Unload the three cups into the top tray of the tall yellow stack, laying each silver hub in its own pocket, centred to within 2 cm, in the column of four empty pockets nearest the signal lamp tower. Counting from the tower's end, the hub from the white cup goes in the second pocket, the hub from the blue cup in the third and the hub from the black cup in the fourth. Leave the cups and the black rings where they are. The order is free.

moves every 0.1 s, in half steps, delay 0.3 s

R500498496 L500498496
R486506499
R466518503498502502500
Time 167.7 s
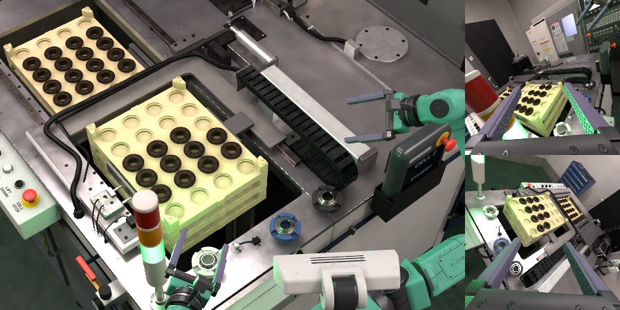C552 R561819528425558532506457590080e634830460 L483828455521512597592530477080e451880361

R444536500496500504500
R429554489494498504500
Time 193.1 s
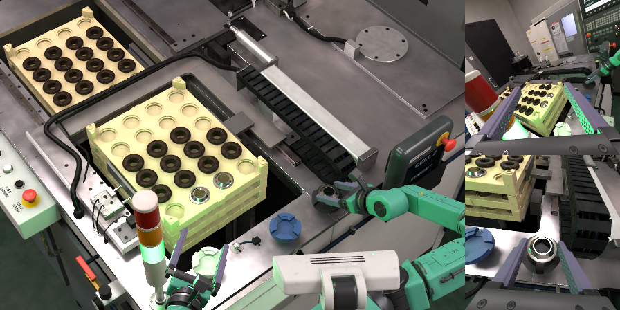C552 R560903540448561560576500566055e636836457 L483828455521512597592530477080e450880361

R486480503502496500500
R465460507502488500500
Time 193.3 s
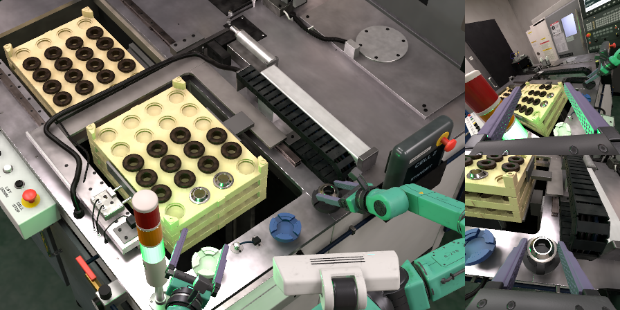C552 R559903540448561560575500566055e636836457 L483828455521512597592530477080e450880361

R441450514500478500500
R420446518500472502500
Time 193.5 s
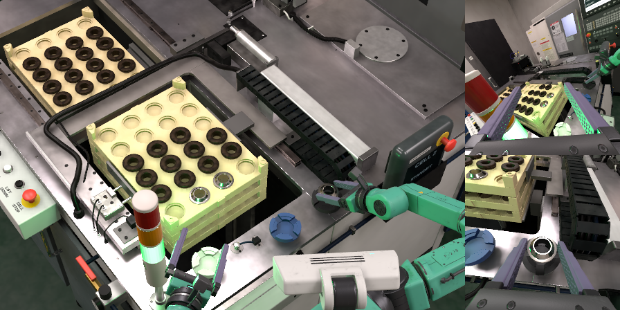C552 R558902540447560560575500566055e636836458 L483828455521512597592530477080e450880361

R412448521502468502500
R410452523502464500500
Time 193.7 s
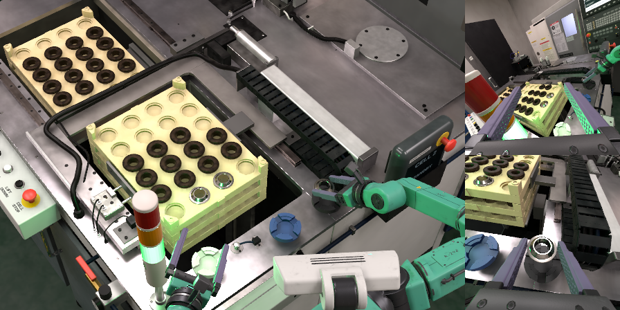C552 R555898541444561557571500570055e636837458 L483828455521512597592530477080e450880361

R410454523502464500500
R410460521502464500500
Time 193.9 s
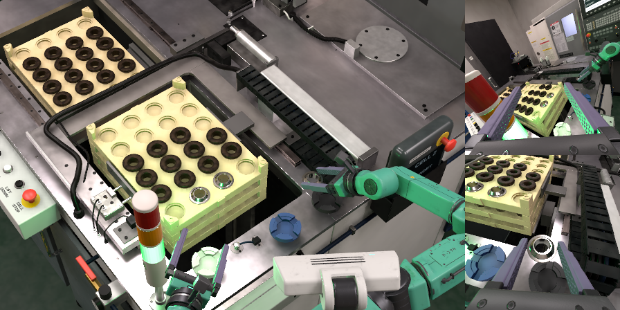C552 R546893544438560550563500578055e634840463 L483828455521512597592530477080e450880361

R410466521502464502500
R406472523500466502500e413520568
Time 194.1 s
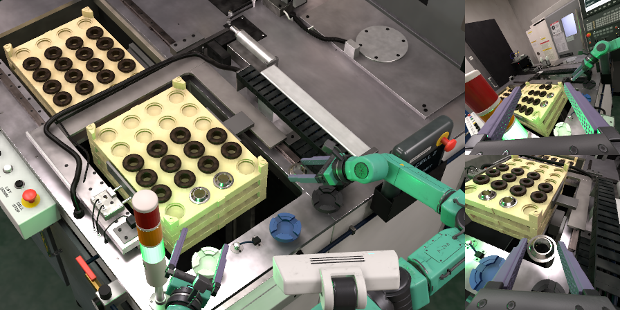C552 R534887547431561539549500587055e627845474 L483828455521512597592530477080e450880361

R406482523502470500500
R410494521502474500500
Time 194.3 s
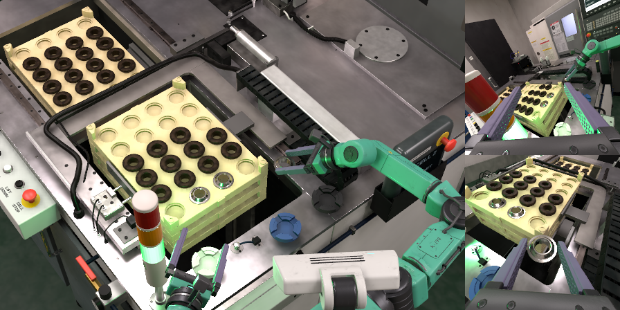C552 R526884549427560532540500592055e624847478 L483828455521512597592530477080e450880361

R435508515502482500500
R461516509502490500500
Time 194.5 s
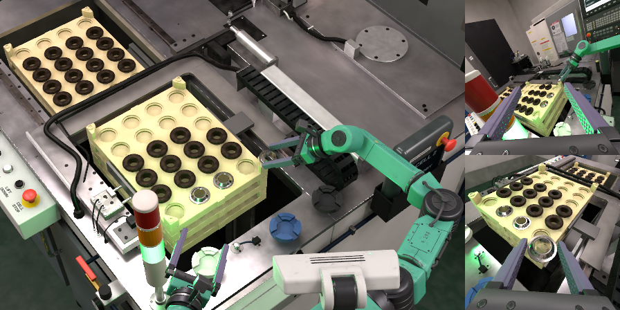C552 R516882552423560521527501596055e615849485 L483828455521512597592530477080e450880361

R486512503
hold
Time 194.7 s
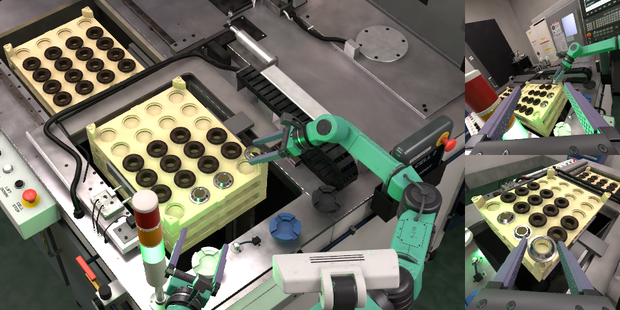C552 R507882555421560514518501598055e604851490 L482828455521512597593530477080e451880361

hold
hold
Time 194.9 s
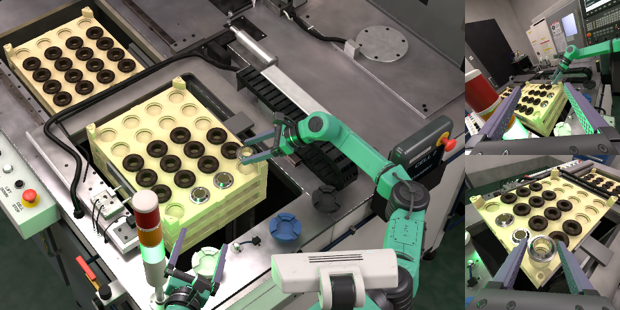C552 R503884556421560512515500599055e597853493 L482828455521512597593530477080e450880361

R502524498
R502546496
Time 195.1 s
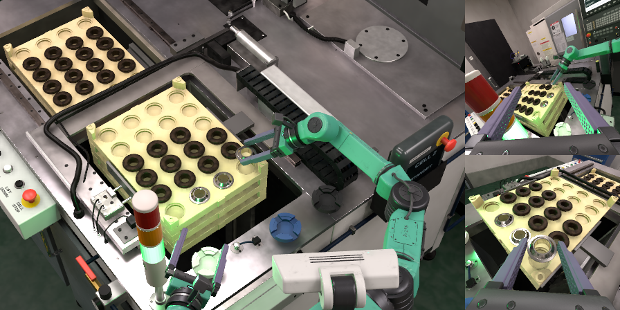C552 R504884556421560513515500599055e598853493 L483828454521512597592530477080e450880361

R502548496
R502538498
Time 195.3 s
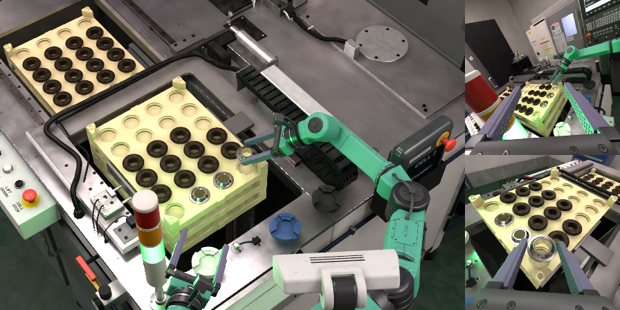C552 R504885556421560513515500599055e598853493 L483828455521512597592530477080e450880361

R502528498500500500500
R500518496500498500514
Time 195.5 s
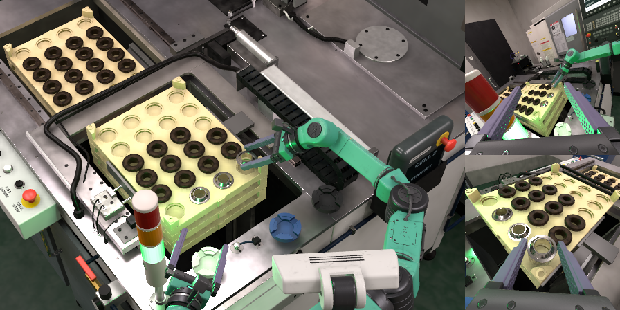C552 R504891556421560512515500599055e598855492 L482828455521512597592530477080e451880361

R500508496500500500507
hold
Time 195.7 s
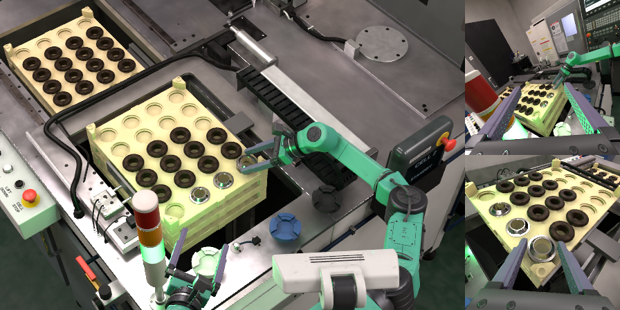C552 R504896556421560512515500599055e597857492 L483828455521512597592530477080e450880361

hold
hold
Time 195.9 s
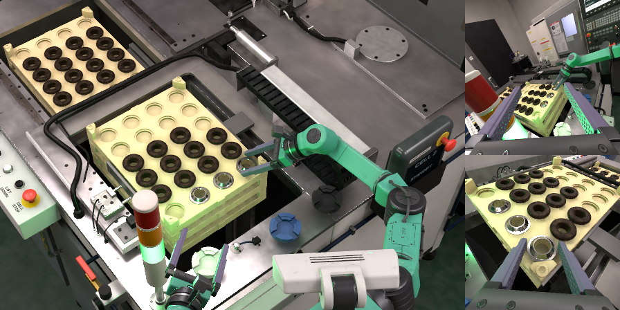C552 R504896556421560512515500599069e597857492 L483828455521512597592530477080e450880361

hold
R504480496
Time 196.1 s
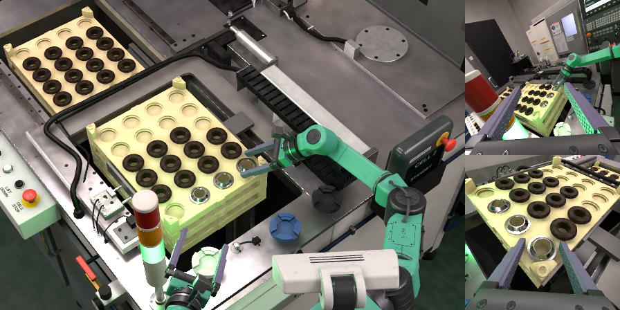C552 R504897556421560512515500599062e597858492 L482828455521512597592530477080e450880361

R511458491500504500518
R530442480500510500500
R547438467500514502500
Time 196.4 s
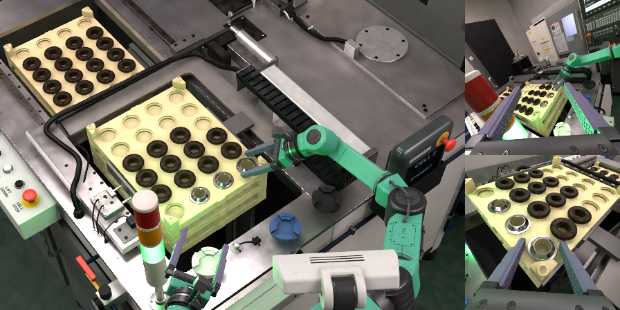C552 R504897555421560512515500599062e597858492 L483828455521512597592530477080e451880361

R559438458500516502500
R564442455500518502500
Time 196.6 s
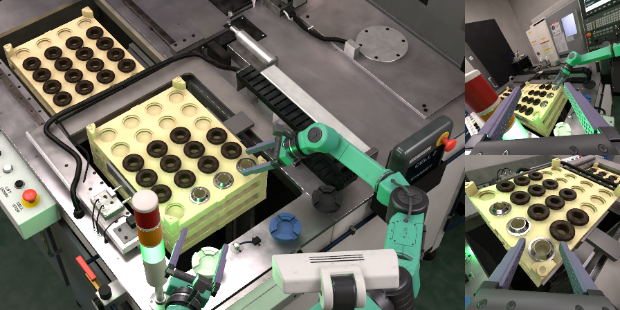C552 R505893555421560513516500599064e599856492 L482828455521512597592530477080e451880361

R564452455500518502500
R559460458500514500500
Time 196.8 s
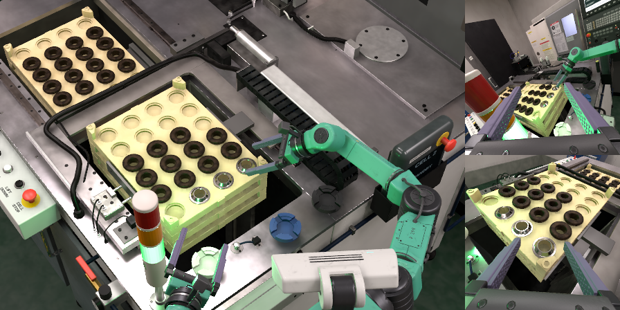C552 R509887552422560518522500598080e607853489 L482828455521512597592530476080e451880361

R547470467500510500500
R532482476
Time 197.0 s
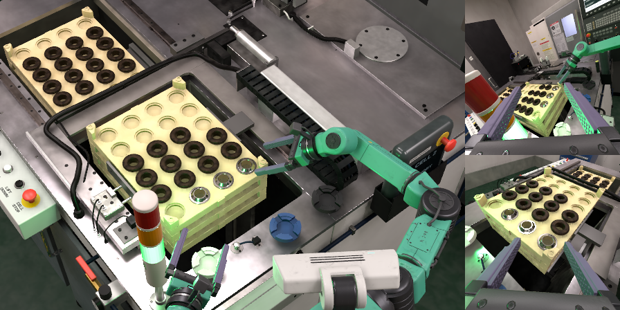C552 R516881548423559523529500596080e615849484 L483828454521512597592530476080e451880361

R515492487498502500500
R504498494498500500500
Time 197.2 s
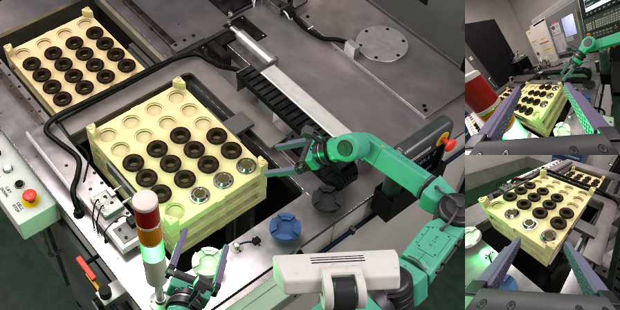C552 R523876543424559528534499594080e622846479 L483828454521512597592530476080e451880361

hold
hold
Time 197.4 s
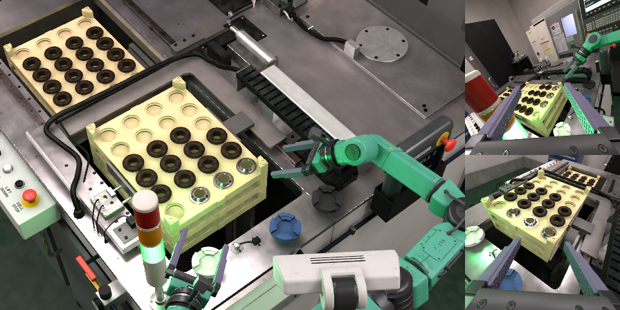C552 R527874540425559530537499593080e626844475 L483828454521512597592530476080e451880361

hold
hold
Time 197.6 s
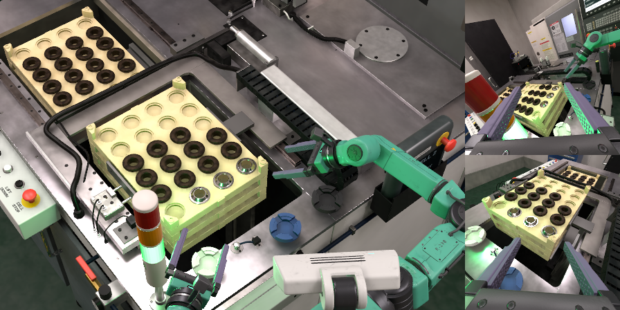C552 R527874540425559530537500593080e626844475 L483828455521512597592530477080e450880361

hold
hold
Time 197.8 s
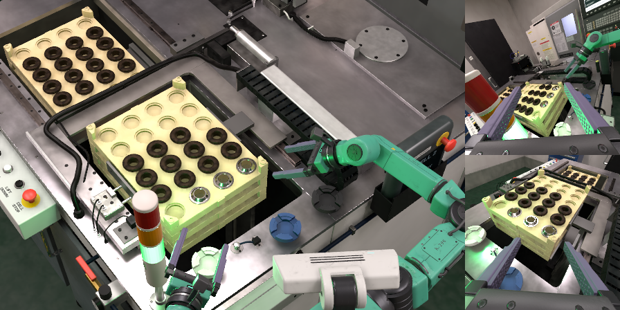C552 R527874540425559530537500593080e626844475 L482828455521512597592530477080e450880361

R500498498
hold
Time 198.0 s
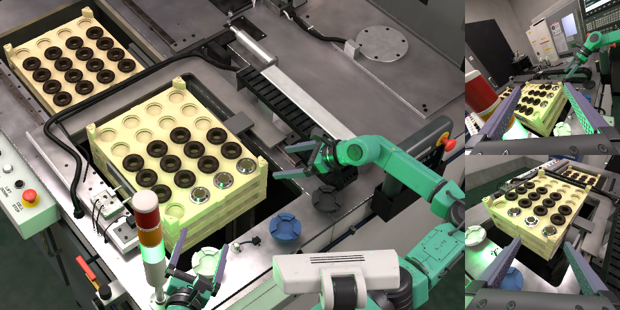C552 R527874540425559530537500593080e626844475 L483828455521512597592530477080e450880361

hold
hold
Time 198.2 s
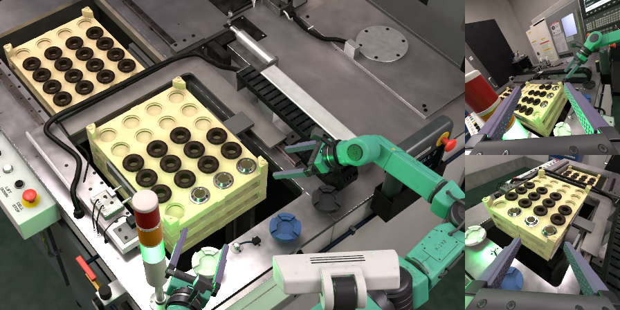C552 R527874540425559530537500593080e626844475 L483828455521512597592530477080e450880361

hold
hold
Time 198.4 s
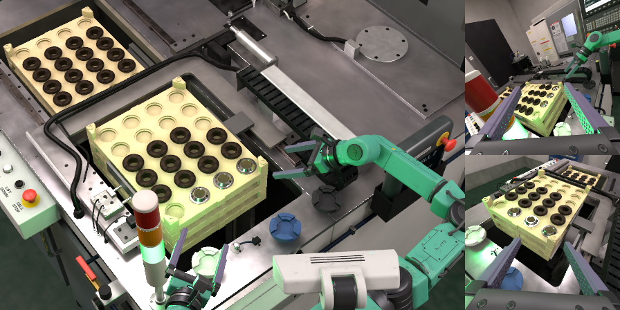C552 R527874540425559530537500593080e626844475 L483828455521512597592530477080e450880361

hold
hold
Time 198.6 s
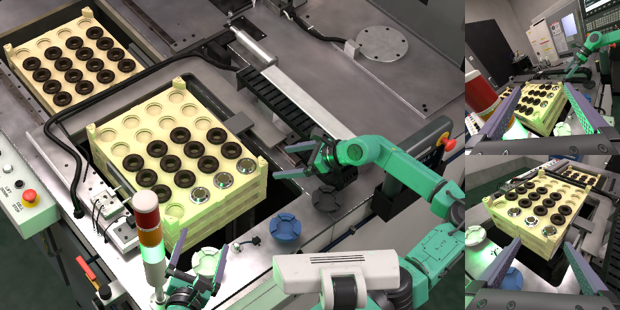C552 R527874540425559530537500593080e626844475 L483828455521512597592530477080e450880361

done
